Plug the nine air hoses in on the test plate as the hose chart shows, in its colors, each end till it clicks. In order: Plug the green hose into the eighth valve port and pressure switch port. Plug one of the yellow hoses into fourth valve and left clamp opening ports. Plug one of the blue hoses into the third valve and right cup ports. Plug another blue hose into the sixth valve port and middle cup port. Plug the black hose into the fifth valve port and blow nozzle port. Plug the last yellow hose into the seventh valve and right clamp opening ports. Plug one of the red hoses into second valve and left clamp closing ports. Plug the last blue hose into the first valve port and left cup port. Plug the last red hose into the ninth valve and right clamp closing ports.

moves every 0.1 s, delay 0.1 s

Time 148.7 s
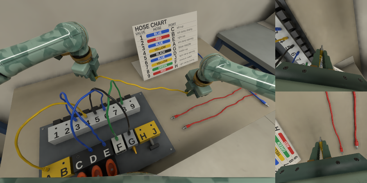C553 R563626344496597523531523408011e618565282 L454606350501599515525485596011e398556296 E500553

B498506499
hold
hold
hold
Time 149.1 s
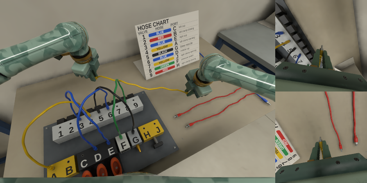C553 R563626344496597523531523408011e619565283 L454606350500599515525485596011e398556296 E500553

hold
R488494490497501506500 L504503504497504495500
R477489480494501512500 L510507508494508490500
R472488476493501514500 L512510509494510488500
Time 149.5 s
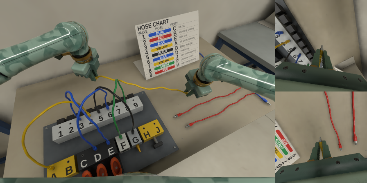C553 R558624340488598519528521406011e620564282 L456607352508599510529488595011e400558297 E500553

R470488475493501515500 L512510509494510488500
R469488473492501515500 L513510508493509488500
R469489471492501515500 L514509507493509488500
R470490471492501516500 L514509504492509487500
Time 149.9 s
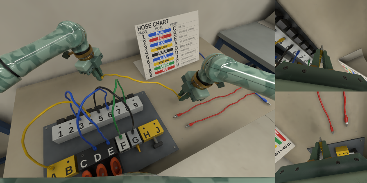C553 R547619330470595510523517404011e621564280 L461612355525597498540491591011e406563299 E500553

R471491472492501515500 L514507500492509487500
R473493473492501514500 L515503493491508488500
R474493474493502514500 L515500485490508489500
R477493477493502513500 L515497476490508489500
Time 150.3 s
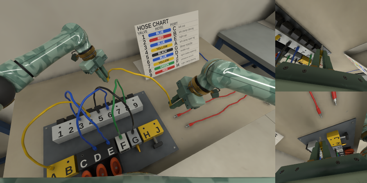C553 R533615317448585500517510402011e622567277 L469614353542588479552495585011e411566300 E500553

R479494481493502512500 L515495468490508489500
R480498485493503512500 L514496461490509489500
R481504488494503511500 L513500459490509490500
R486514491496502509500 L511509464491507492500
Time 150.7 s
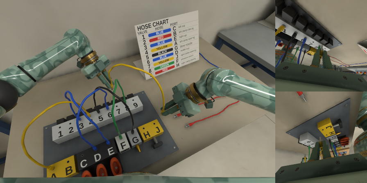C553 R524615310434575494512502401011e622571274 L475613337552576461562498579011e409570297 E500553

R490522494497501506500 L508517473493505494500
R495524497498501504500 L504521483496503496500
R498521499 L501520492
R500512499 L500512497
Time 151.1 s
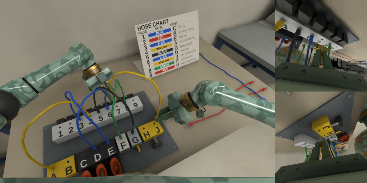C553 R522623308429570492511500401011e620577271 L477621330554570454565499576011e409576294 E500553

R500504499
hold
hold
hold
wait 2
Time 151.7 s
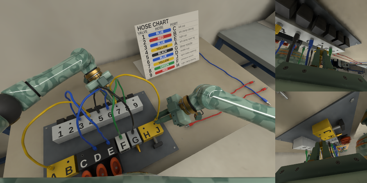C553 R521625308429570492511500401011e619578271 L477623329554570454565499576011e409577293 E500553

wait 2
R500501499 L500501500
R501504499 L500504499
R501506500 L501506499
R500506500 L501506499
R500506500 L500506500
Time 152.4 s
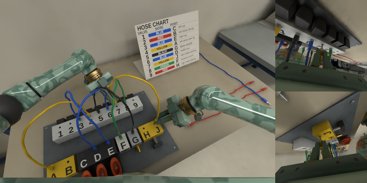C553 R522627308429570492511500401011e619579271 L478624329554570454565499576011e410578293 E500553

R500506499 L500506500
R500507499 L499507500
R500507499 L499507500
R501506499 L499505500
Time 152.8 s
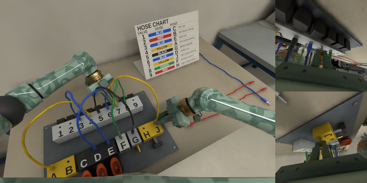C553 R521629309429570493511501401011e619580270 L478627329555570454565499576011e411579293 E500553

L499505500500500501500
R501506500 L499506500
R500507500 L499507500
R500508500 L499507500
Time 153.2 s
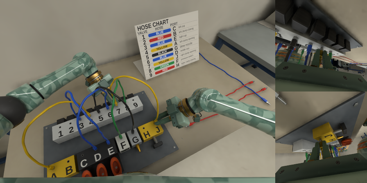C553 R521630309428569493511500401011e619580271 L478628330555569453565499576011e411579293 E500553

L499506500
L499506500
L499506500
R501507499 L499507500
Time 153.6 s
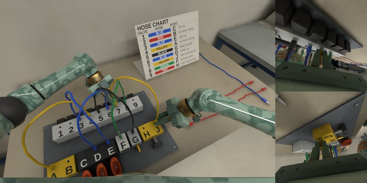C553 R521630309428569493511501401011e618580271 L478628330555569453565499576011e412579293 E500553

hold
R501507500 L499508500
hold
hold
R500504500 L499505500
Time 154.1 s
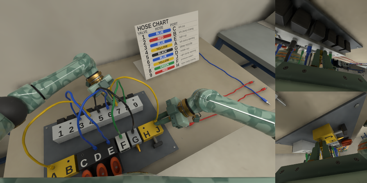C553 R522631309428569493511501401011e618580271 L478628330555569453565499576011e412580294 E500553

R500501499 L500502500
R500500499 L500500500
R501499500 L500498500
R501498500
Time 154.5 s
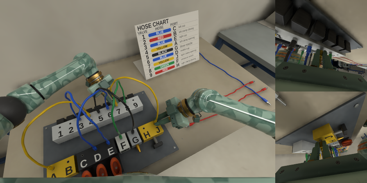C553 R521631308429570492511500401011e619580270 L478628329554570454566499576011e411579293 E500553

hold
hold
R500499499 L500499499
hold
hold
hold
R500499499500500500500 L500499499500500500500
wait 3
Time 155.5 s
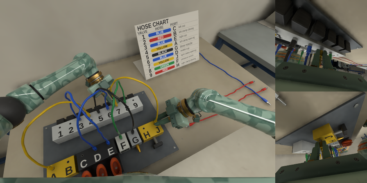C553 R521631308430571493511500401011e618580270 L478628329554570454565499576011e411579292 E500553

R500499499500500500514 L500499499500500500514
hold
hold
hold
R502498500 L498498502
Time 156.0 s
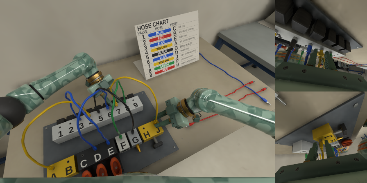C553 R521630308430571493511500401025e618580271 L478628329554570454565499576025e411579293 E500553

R511489501 L492489509
R521479503501500499500 L486478516501499502500
R528471504502499496500 L482470522504497504500
R531467504502499493500 L480466527507496507500
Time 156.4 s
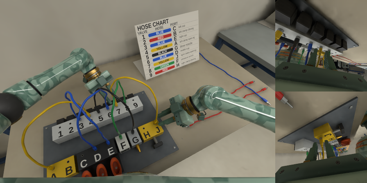C553 R528624309431572493511501401025e624573269 L473621334553572456564500576025e409573295 E500553

R533465505503499491500 L479464532509495509500
R534466506504498489505 L480466534510493511505
R533469507504497487500 L484470534511492512500
R531473507504497486500 L487475532511492513500
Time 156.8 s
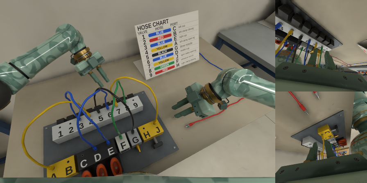C553 R544608312444583497514506401030e631560268 L464605350544586474556497583030e407562300 E500553

R528476508505497486500 L490480531511492513500
R526480508505497486500 L492485529512492512500
R526484509504497485500 L495491527512492512500
R524488509504497484500 L496496526512492513500
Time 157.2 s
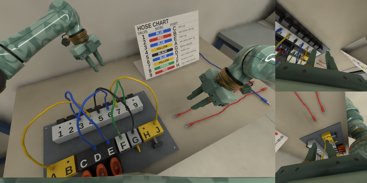C553 R556599316463593501520509402030e632553269 L460598363529596494547492588030e410555304 E500553

R523493510504497484500 L498501526512492513504
R522497511504497484500 L500506525512492512500
R521501512505496483500 L503512523512492512497
R518504512504496484500 L504516520511492511500
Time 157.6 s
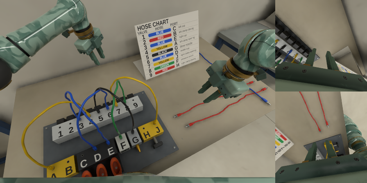C553 R566598320486599507527510404030e631550273 L460600374510599513538485591031e416553306 E500553

R510503507503498491500 L503511511507495506500
R503501502501499497500
L500501499
hold
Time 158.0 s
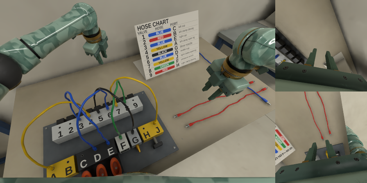C553 R569599322494599508530510405030e630550274 L460602377504598519535481592031e418555307 E500553

hold
hold
hold
hold
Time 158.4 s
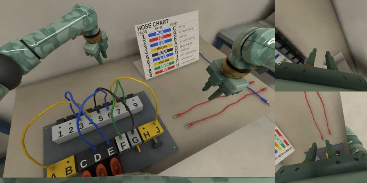C553 R568599322494599508530510405030e630550274 L460603377504598519535481592031e418555307 E500553

B500498500
B499494501
B498489502
L501499499500500501500 B497484503
B496478504
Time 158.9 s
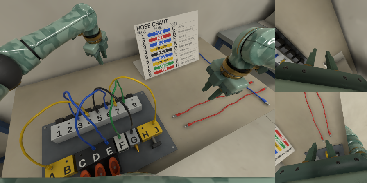C553 R569599322494599508530510405030e631550274 L460603377504598519535481592031e420555307 E500553

B495473506
B495468507
B494464507
B493460507
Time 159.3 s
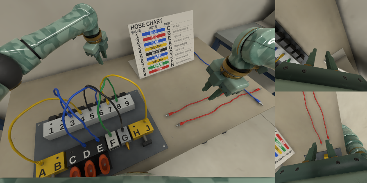C553 R569599322494599508530510405030e632550274 L460603377503598519535481592031e421555306 E500553

L501499499 B492456508
B492453509
B492451509
B492450510
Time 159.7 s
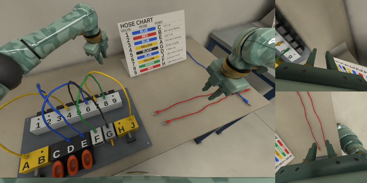C553 R568599322494599508530510405030e630550275 L460603377503598519535481592031e419555307 E500553

B491449510
B491449510
R500499499 B491448510
B492449510
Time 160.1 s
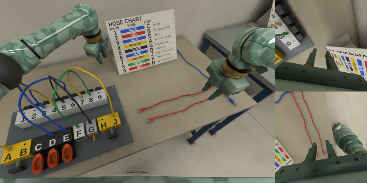C553 R568599322494599508530510405030e630550275 L460603377503598519535481592031e419555307 E500553

B492451509
B492453509
B492455509
B493459508
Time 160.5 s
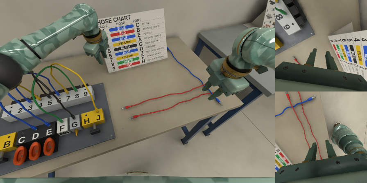C553 R568599322494599508530510405030e632550274 L460603377503598519535481592031e421555306 E500553

B494462507
B494466506
B495471505
B496476505
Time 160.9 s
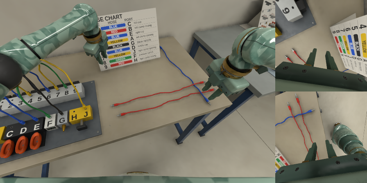C553 R568599322494599508530510405030e629550275 L460603377503598519535481592031e418555307 E500553

B497482504
B498487502
B498493501
hold
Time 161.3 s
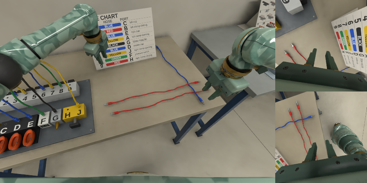C553 R568599322494599508530510405030e629550274 L460603377503598519535481592031e418555307 E500553

hold
hold
hold
hold
